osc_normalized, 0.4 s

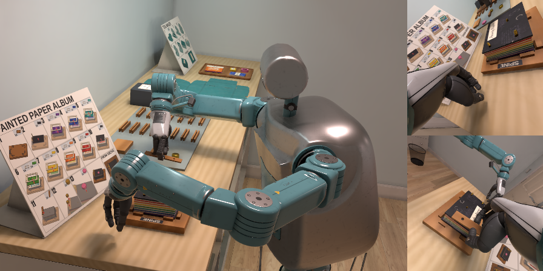R 484 -54 114, -9 3 -100, 31 95 0, 8, tips 18 30 107, 18 63 108, 6 44 64. L 614 197 48, 0 0 -100, -36 93 0, 10, tips 15 -34 125, 21 -59 125, 4 -59 125. Base. Camera 641 1315 717, -18 -92 -35, -98 16 9

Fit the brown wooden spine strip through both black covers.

[0.060, 0.343, -0.014, 0.007, 0.039, -0.020, 1.00, 0.000, 0.000, 0.000, 0.000, 0.000, 0.000, 0.000, 0.000, 0.000, 0.000, 0.000, 0.000, 0.000, 0.000, 0.000, 0.79, 0.000, 0.000, 0.000, 0.000, 0.000, 0.000, 0.000, 0.000, 0.000, 0.000, 0.000, 0.000]
